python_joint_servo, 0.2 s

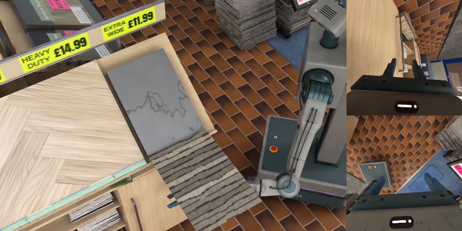R joints 27 108 110 116 -110 21, 352 -529 1022, 0 0 -100, 0 -100 0, 110. L joints 7 51 80 32 -43 13, 626 687 584, 71 31 -64, -29 95 15, 44. Torso joints 480. Camera 265 1579 2372, 21 -60 -77, -96 -27 -5
right.servo_j([0.479, 1.883, 1.924, 2.028, -1.916, 0.358])
right.gripper.move(0.110)
left.servo_j([0.127, 0.885, 1.395, 0.554, -0.748, 0.230])
left.gripper.move(0.044)
torso.move(0.480)

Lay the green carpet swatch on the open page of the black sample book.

left.servo_j([0.233, 0.917, 1.267, 0.940, -0.693, 0.193])
